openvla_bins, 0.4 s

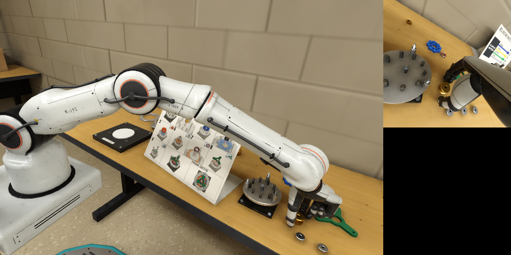R 347 287 698, -6 90 43, 84 -19 51, 58, tips 21 26 177, 33 106 178, 9 106 178, -14 57 94, -31 56 84. Base. Camera 565, 5 -90 -43

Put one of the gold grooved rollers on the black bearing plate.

128 128 128 128 128 128 84 128 133 128 128 122 128 127 121 128 128 128 128 128 128 128 128 128 128
